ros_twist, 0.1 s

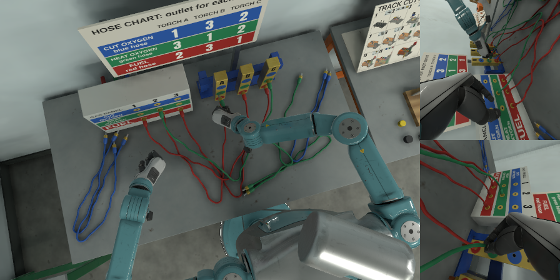R 573 95 141, 56 -29 -78, 45 89 0, 0, tips 8 42 124, 17 52 126, 6 45 63. L 448 402 256, 57 30 -77, -47 88 0, 10, tips 15 -29 124, 15 -64 126, 7 -43 74. Base. Camera 268 243 1274, 18 -5 -98, -27 -96 0

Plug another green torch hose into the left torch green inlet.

right_twist: {linear: {x: 0.001, y: 0.005, z: -0.002}, angular: {x: 0.00, y: 0.00, z: -0.26}}
right_gripper: {position: 0.000}
right_thumb: {thumb_x: 0.000, thumb_y: 0.000, thumb_z: 0.000}
right_index: {index_x: 0.000, index_y: 0.000, index_z: 0.000}
right_middle: {middle_x: 0.000, middle_y: 0.000, middle_z: 0.000}
left_twist: {linear: {x: 0.000, y: 0.000, z: 0.000}, angular: {x: 0.00, y: 0.00, z: 0.00}}
left_gripper: {position: 0.010}
left_thumb: {thumb_x: 0.000, thumb_y: 0.000, thumb_z: 0.000}
left_index: {index_x: 0.000, index_y: 0.000, index_z: 0.000}
left_middle: {middle_x: 0.000, middle_y: 0.000, middle_z: 0.000}
cmd_vel: {linear: {x: 0.000, y: 0.000}, angular: {z: 0.00}}
